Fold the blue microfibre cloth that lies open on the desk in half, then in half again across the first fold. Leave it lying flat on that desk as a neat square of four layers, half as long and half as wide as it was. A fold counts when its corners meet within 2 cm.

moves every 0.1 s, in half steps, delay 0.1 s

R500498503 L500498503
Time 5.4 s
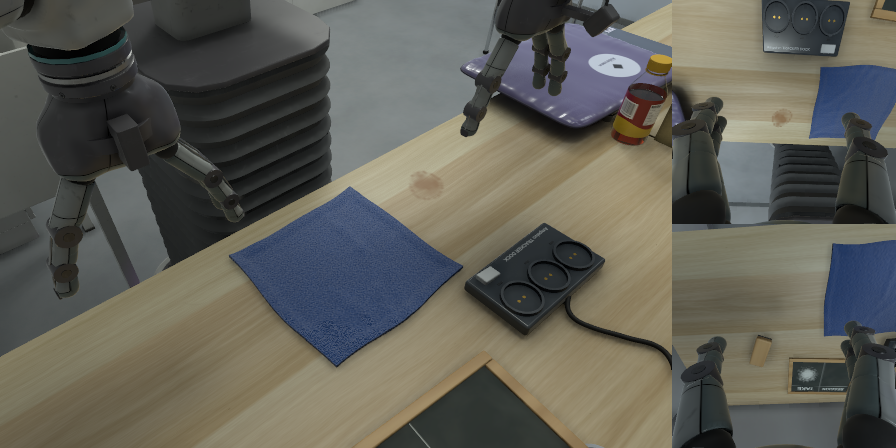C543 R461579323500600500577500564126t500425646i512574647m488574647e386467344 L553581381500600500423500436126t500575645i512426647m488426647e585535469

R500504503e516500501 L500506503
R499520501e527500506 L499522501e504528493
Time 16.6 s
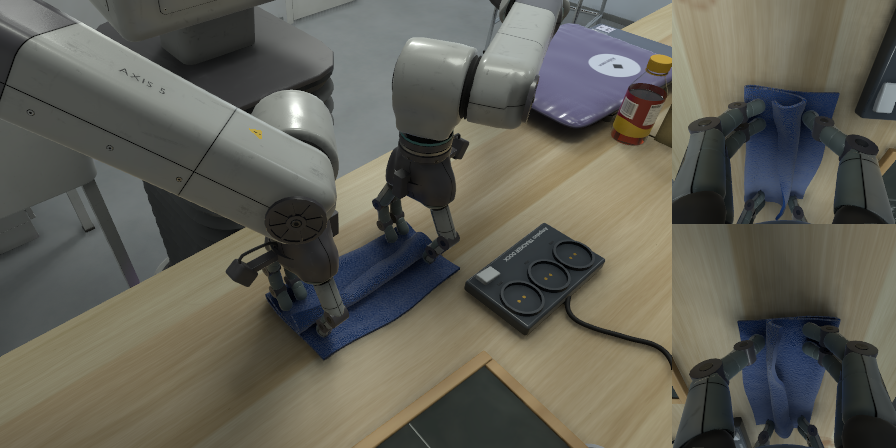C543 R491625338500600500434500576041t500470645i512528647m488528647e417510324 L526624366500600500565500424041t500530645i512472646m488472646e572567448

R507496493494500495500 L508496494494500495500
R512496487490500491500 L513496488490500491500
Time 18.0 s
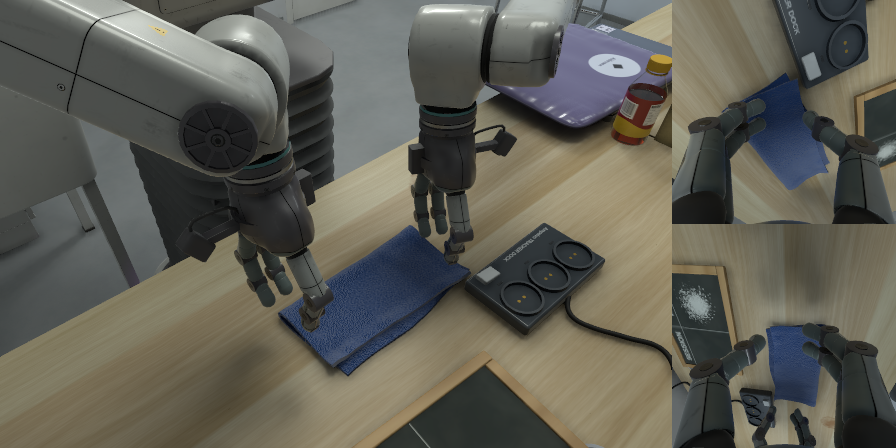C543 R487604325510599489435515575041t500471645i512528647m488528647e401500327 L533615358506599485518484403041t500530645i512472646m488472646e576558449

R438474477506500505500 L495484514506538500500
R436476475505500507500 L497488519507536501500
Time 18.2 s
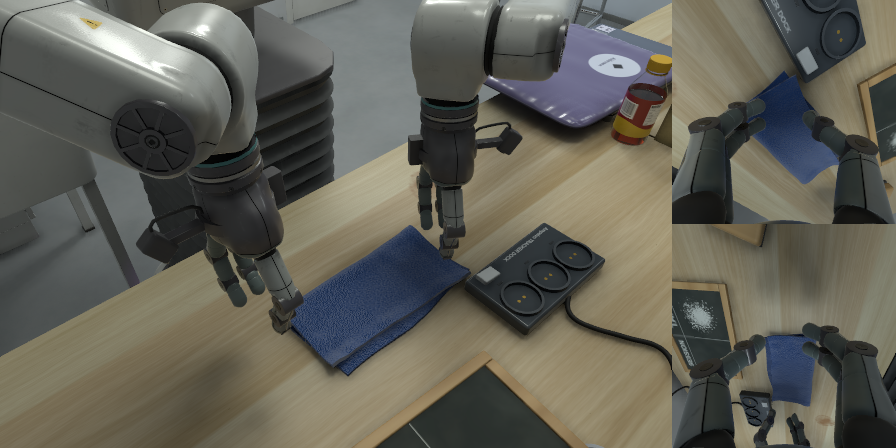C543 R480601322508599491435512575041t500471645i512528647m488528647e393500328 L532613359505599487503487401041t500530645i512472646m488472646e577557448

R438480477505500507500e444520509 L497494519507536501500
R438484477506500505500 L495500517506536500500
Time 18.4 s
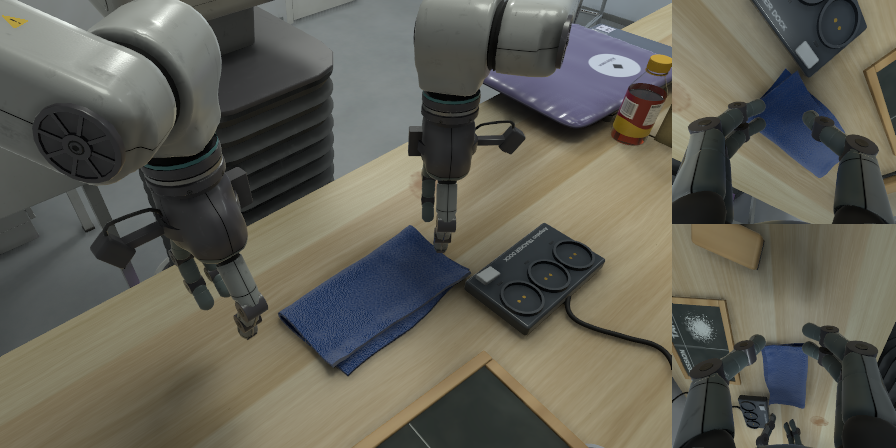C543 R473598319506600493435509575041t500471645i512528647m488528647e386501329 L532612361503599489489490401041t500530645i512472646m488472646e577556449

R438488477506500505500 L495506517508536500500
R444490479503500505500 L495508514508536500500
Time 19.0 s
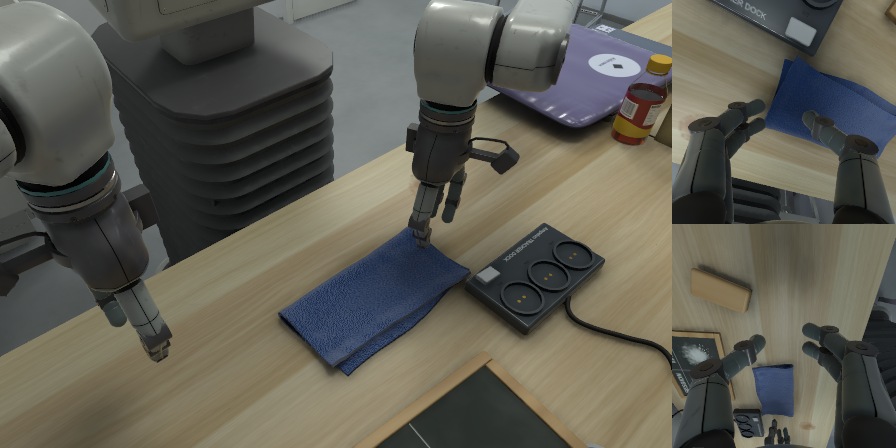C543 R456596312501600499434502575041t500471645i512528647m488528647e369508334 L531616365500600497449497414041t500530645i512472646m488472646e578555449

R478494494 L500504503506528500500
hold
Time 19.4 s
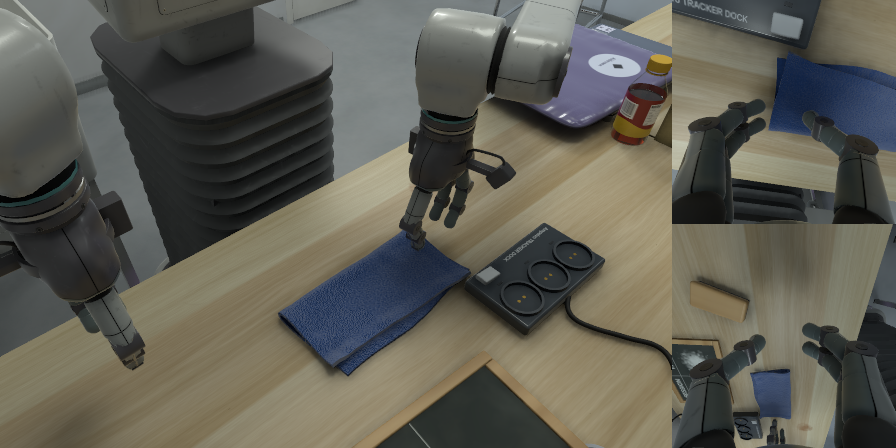C543 R452596311501600500434500575041t500471645i512528647m488528647e365510336 L531617365500600500436500423041t500530645i512472646m488472646e577555447

hold
L508500491500508500500
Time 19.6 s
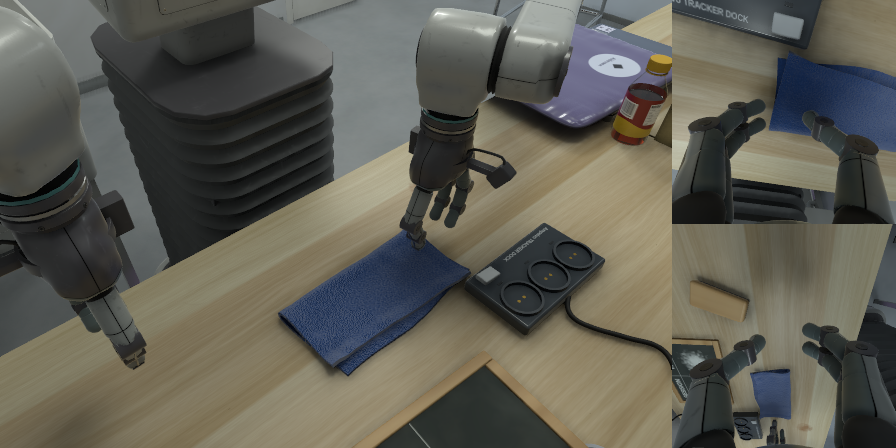C543 R452596311500600500434500575041t500471645i512528647m488528647e365510336 L531617365500600500436500423041t500530645i512472646m488472646e577555447

L514506481500514500500
L513518485500516500500
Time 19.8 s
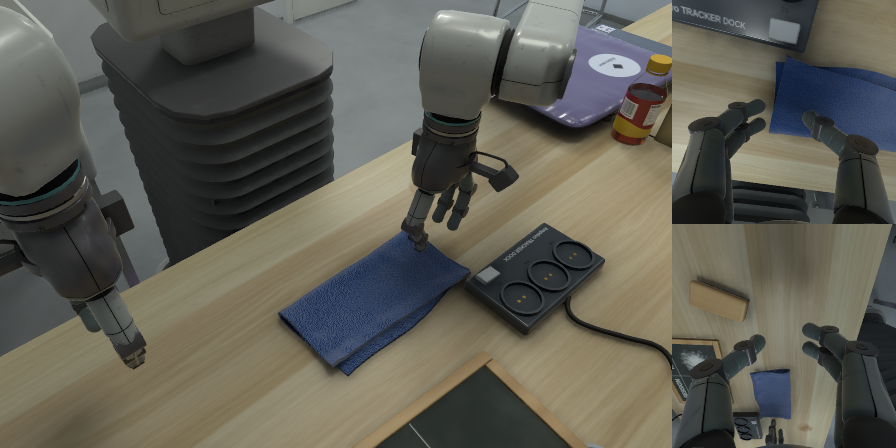C543 R452596311500600500434500575041t500471645i512528647m488528647e365510336 L532617363500600501433500426041t500530645i512472646m488472646e577555447

L507528495499516499500
L501528501497514500500
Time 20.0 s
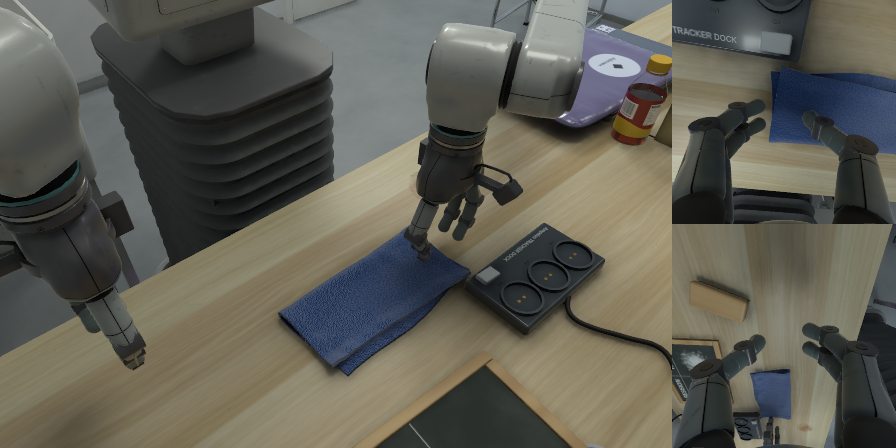C543 R452596311500600500434500575041t500471645i512528647m488528647e365510336 L533620362500600501428501430041t500530645i512472646m488472646e576555445

L500524503500512500500
L500524503500508500500
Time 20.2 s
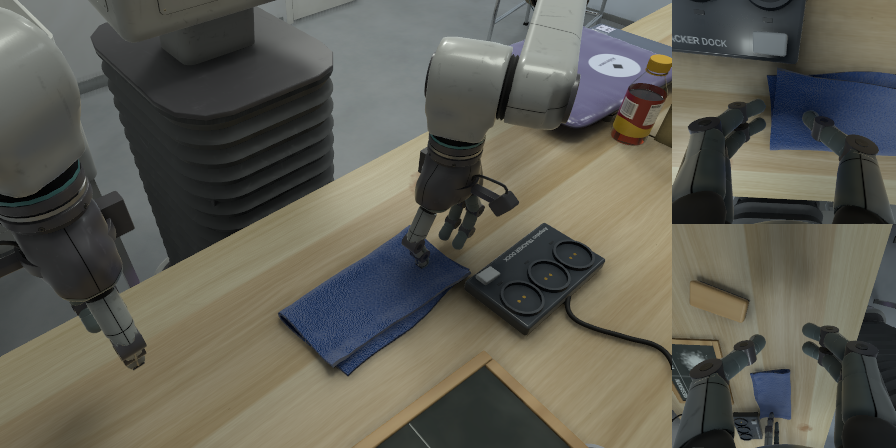C543 R452596311500600500434500575041t500471645i512528647m488528647e365510336 L533623362500600500425500434041t500530645i512472646m488472646e575556446

L500522503
L500512503
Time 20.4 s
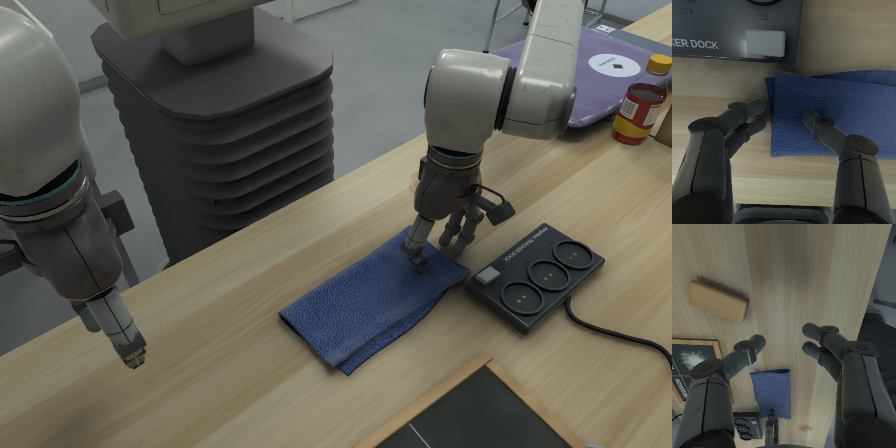C543 R452596311500600500434500575041t500471645i512528647m488528647e365510336 L533626362500600500423500436040t500529645i512472646m488472646e575557445

hold
hold
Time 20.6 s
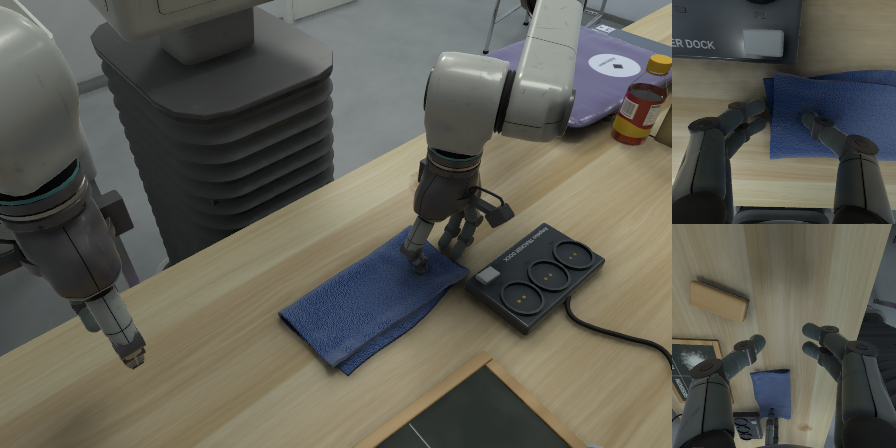C543 R452596311500600500434500575041t500471645i512528647m488528647e365510336 L533626362500600500423499436040t500529645i512472646m488472646e575557446

L500504503t500499501i500502501m500502501
L499502501t500496501i500504501m500504501
L497502500i500505500
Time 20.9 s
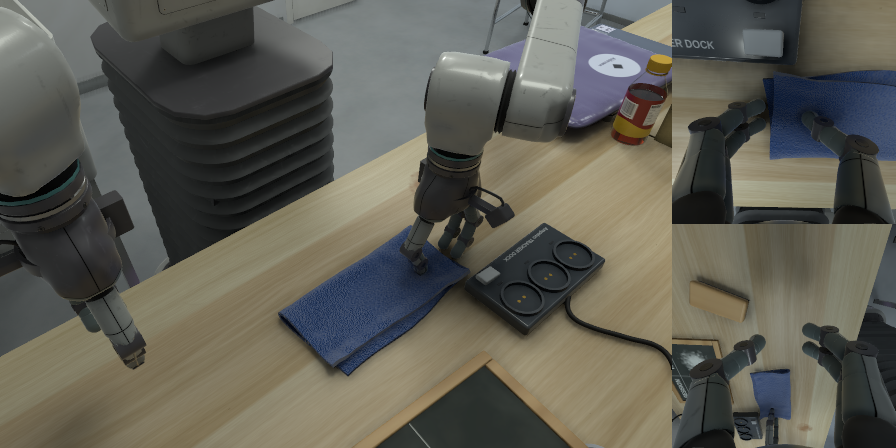C543 R452596311500600500434500575041t500471645i512528647m488528647e365510335 L533626361499600500423499436039t500528645i512472646m488472646e575558446

L497502500t500496501i500506500m500506500
L499502501t500495500i500506499m500506499
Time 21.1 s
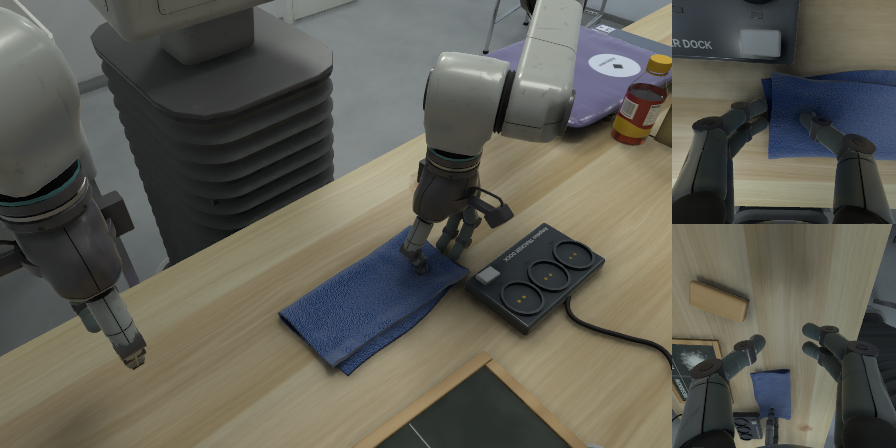C543 R452596311500600500434500575041t500471645i512528647m488528647e365510335 L532626361499600500423499436034t500526645i512474647m488474647e575558445

L499504501t500495500i500506500m500506500
L499504501t500495500i500505500m500506500
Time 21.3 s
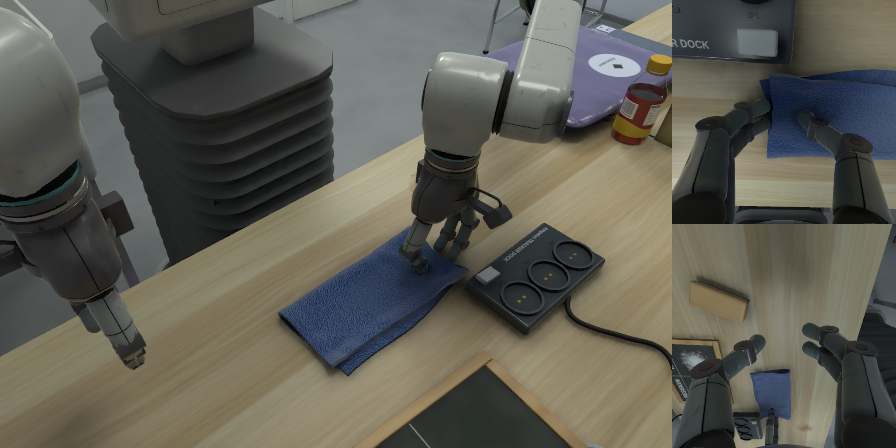C543 R452596311500600500434500575041t500471645i512528647m488528647e365510335 L532626361499600500423499436029t500524646i512478647m488477647e574558445

L499504501t500495500i500505500m500505500
L499504501t500495500i500505500m500506500
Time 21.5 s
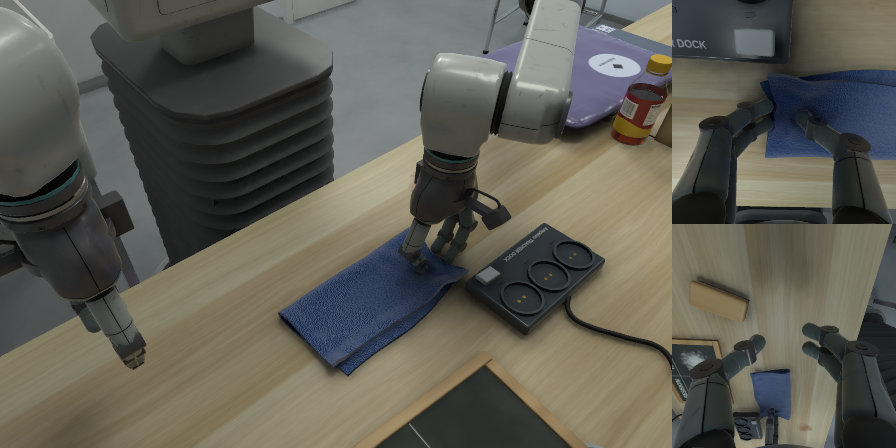C543 R452596311500600500434500575041t500471645i512528647m488528647e365510335 L532626360499600500423499436024t500522645i512481647m488481647e574558445

L499504501t500495500i500505500m500506500
L499504501t500495500i500505500m500506500
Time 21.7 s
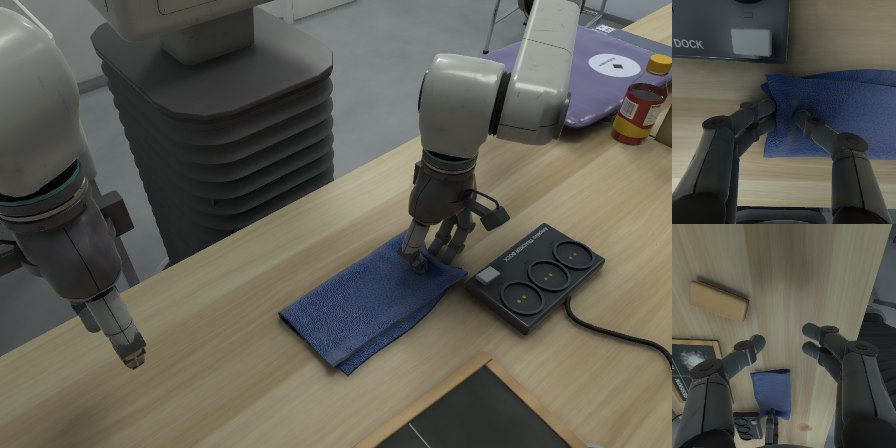C543 R452596311500600500434500575041t500471645i512528647m488528647e365510335 L531626360499600500423499436019t500519645i512483647m488483647e574558444

Lt500501500i500506500m500506500
L500504503i500506500m500506500
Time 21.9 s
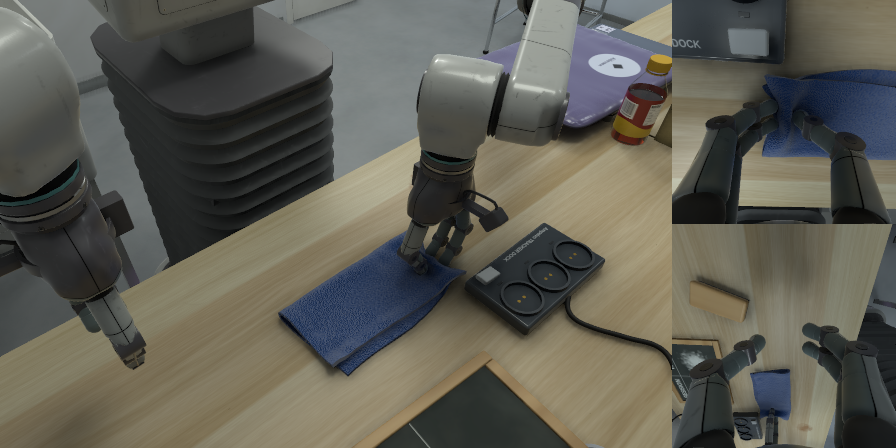C543 R452596311500600500434500575041t500471645i512528647m488528647e365510335 L531626360499600500423499436014t500517645i512486647m488487647e573558444

Li500506499m500506499
L499502501i500506500m500506500
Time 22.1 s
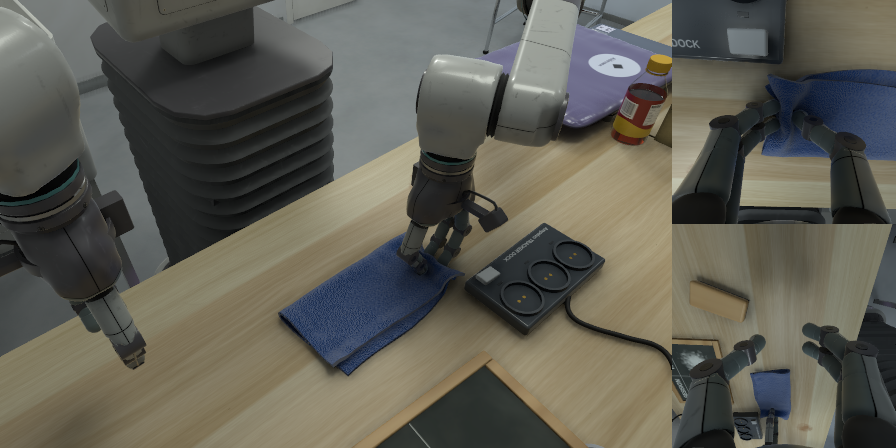C543 R452596311500600500434500575041t500471645i512528647m488528647e365510335 L531626360499600500423499436011t500517645i512489647m488490647e573558444

Li500506500m500506500
Li500505500m500506500
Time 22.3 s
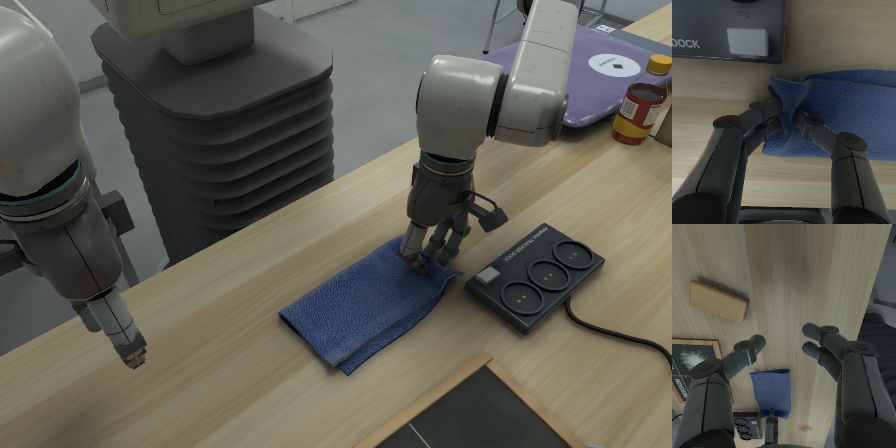C543 R452596311500600500434500575041t500471645i512528647m488528647e365510335 L531626360500600500423500436008t500518645i512492647m488493647e573558443

L499500501i500506499m500506499
L497490500t500498500i500504498m500504498
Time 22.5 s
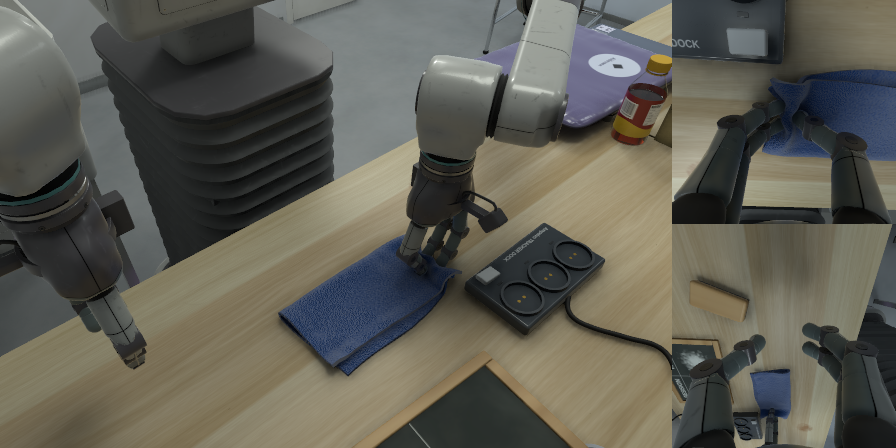C543 R452596311500600500434500575041t500471645i512528647m488528647e365510335 L531626360500600500423500436006t500518645i512494647m488495647e573558443

L496476499t500489497i500510495m500510495
L490458494t500481492i500515492m500515492
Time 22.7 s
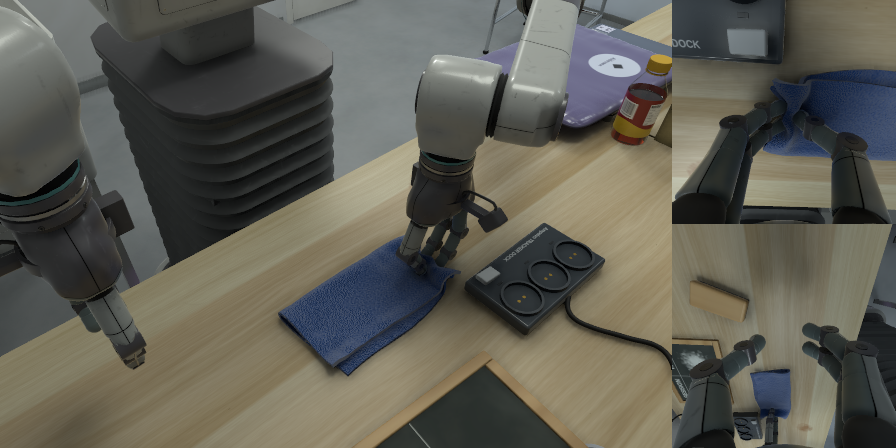C543 R452596311500600500434500575041t500471645i512528647m488528647e365510336 L531626359500600500423500436005t500519645i512496647m488497647e573557443

L482446490t500480491i500515492m500516492
L472444480t500481491i500514493
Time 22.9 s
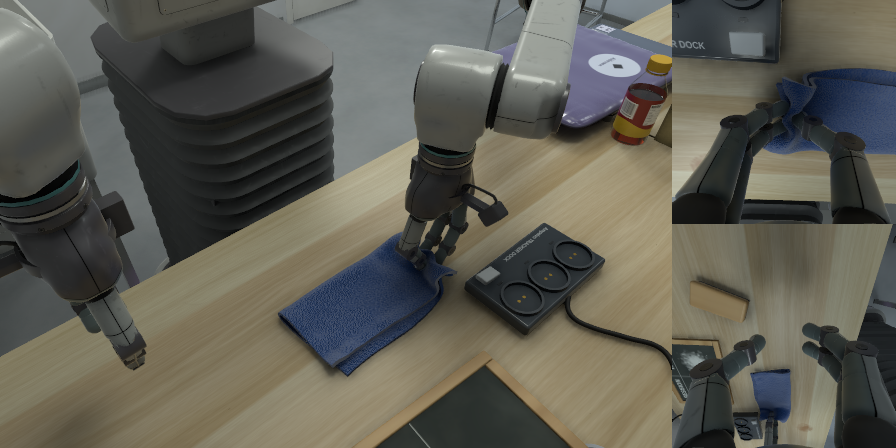C543 R452596311500600500434500575041t500471645i512528647m488528647e365510336 L530622359500600500423500436001t500516645i512498645m488499646e573556442

L463448470t500481491m500515492
L455462463
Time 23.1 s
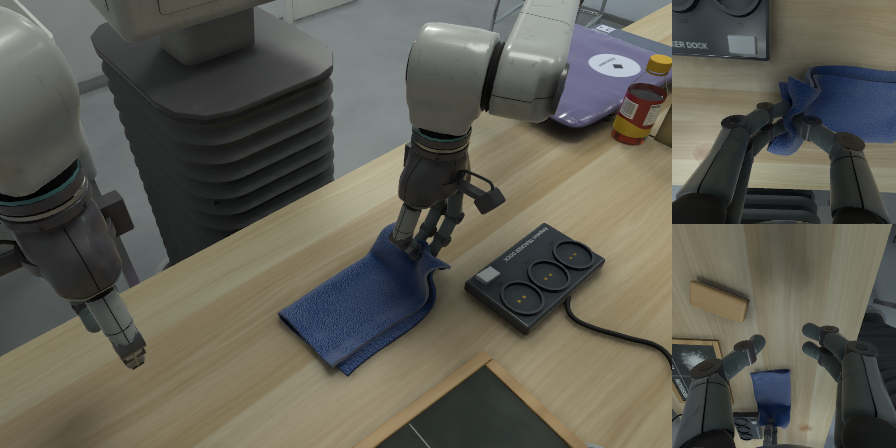C543 R452596311500600500434500575041t500471645i512528647m488528647e365510336 L527616356500600500423500436000t500516644i512499645m488499646e572553439

L454472462
L472486478
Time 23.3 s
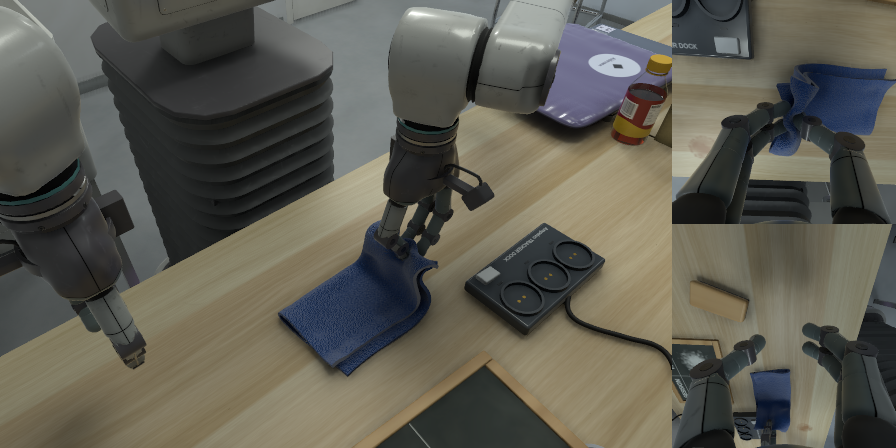C543 R452596311500600500434500575041t500471645i512528647m488528647e365510336 L522611352500600500423500436000t500516644i512499645m488500646e568552434

hold
hold
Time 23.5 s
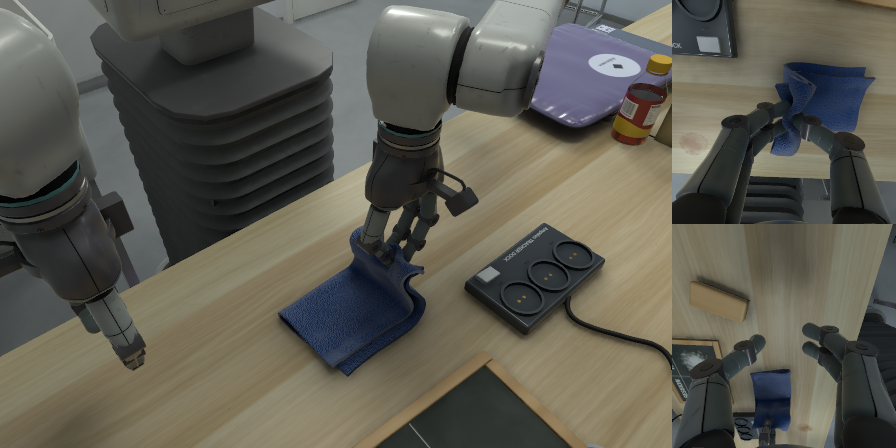C543 R452596311500600500434500575041t500471645i512528647m488528647e365510336 L518610349500600501423500436000t500516644i512499645m488500646e565551430

hold
hold
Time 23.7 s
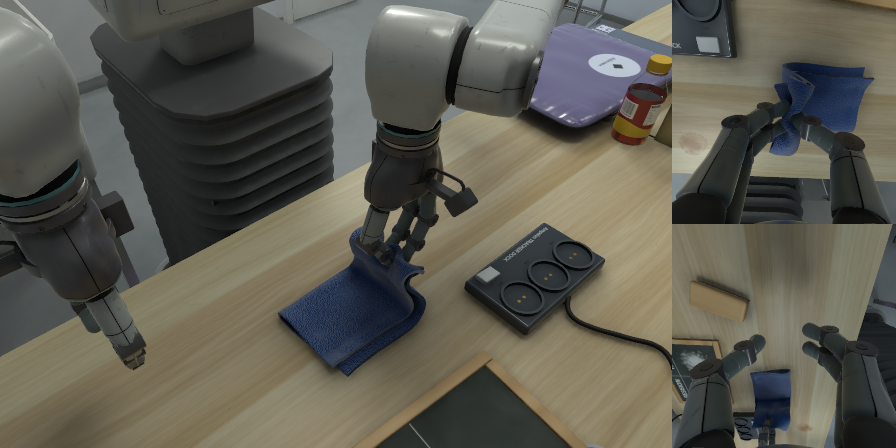C543 R452596311500600500434500575041t500471645i512528647m488528647e365510335 L518610349500600500423500436000t500516644i512499645m488500646e565551430

hold
L479496487
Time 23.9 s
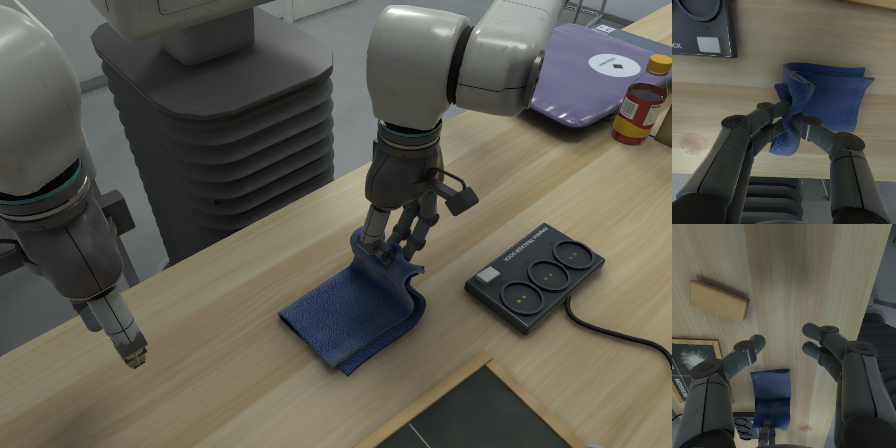C543 R452596311500600500434500575041t500471645i512528647m488528647e365510336 L518610349500600500423500436000t500516644i512499645m488500646e565551430

L462498471
L454510464
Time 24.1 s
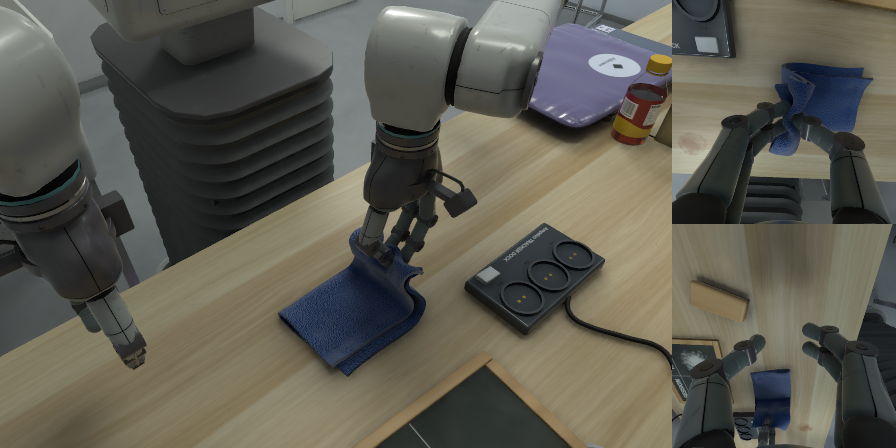C543 R452596311500600500434500575041t500471645i512528647m488528647e365510336 L516610348500600500423500436000t500516644i512499645m488500646e564551429

L456524466
L466534475
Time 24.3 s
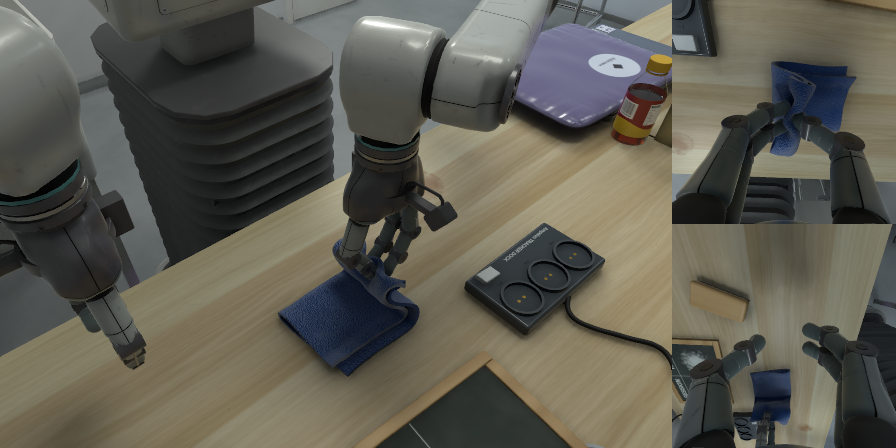C543 R452596311500600500434500575041t500471645i512528647m488528647e365510336 L511611343500600501423500436000t500516644i512499645m488500646e559551425

L478540483
L488538492
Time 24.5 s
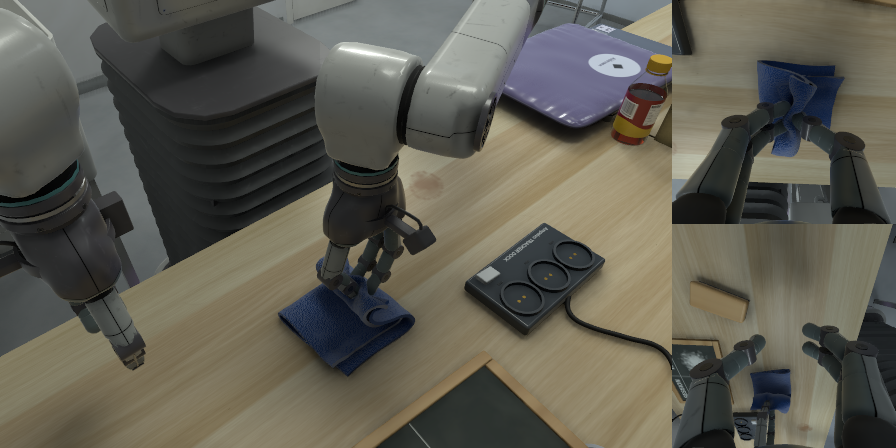C543 R452596311500600500434500575041t500471645i512528647m488528647e365510335 L507615340500600501423500436000t500516644i512499645m488500646e554552421

L491532498
L497514500
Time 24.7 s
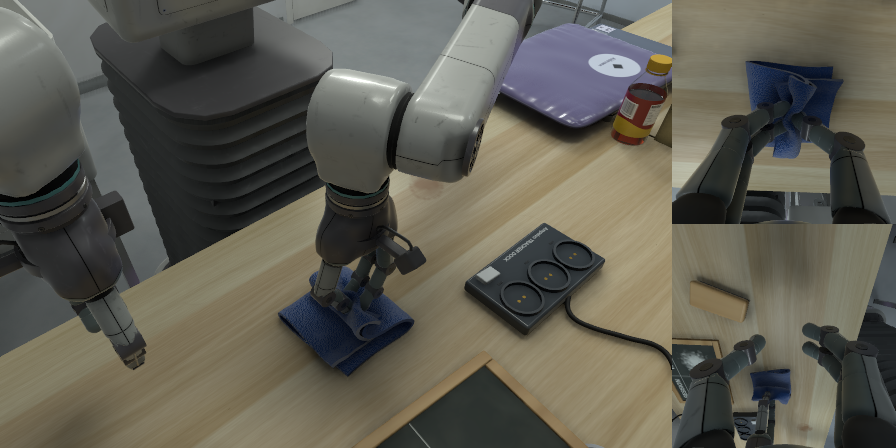C543 R452596311500600500434500575041t500471645i512528647m488528647e365510335 L505620339500600501423500436000t500516644i512499645m488500646e551554421

L499504501
hold
